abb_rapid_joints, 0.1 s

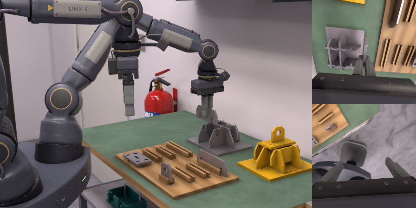R joints -36 13 -5 92 -16 86 14, 383 -100 307, 0 0 -100, 34 -94 0, 110. L joints 15 30 -5 76 -18 68 -59, 506 413 150, 0 0 -100, -71 -70 0, 6. Torso joints 528. Base. Camera 704 -1080 575, -24 94 -25, 97 24 -2
T_ROB_R: MoveAbsJ [-35.7,12.9,-4.8,92.0,-16.1,85.8,13.7], vmax, fine, tool0;
T_ROB_R: g_MoveTo 110.0;
T_ROB_L: MoveAbsJ [15.4,29.9,-4.6,75.9,-17.9,68.4,-59.1], vmax, fine, tool0;
T_ROB_L: g_MoveTo 5.7;
Set_torso [527.8];
Set_base [0.0,0.0,0.0];

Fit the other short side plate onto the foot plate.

T_ROB_L: MoveAbsJ [18.0,31.4,-4.8,71.7,-17.2,70.0,-62.5], vmax, fine, tool0;
T_ROB_L: g_MoveTo 0.0;
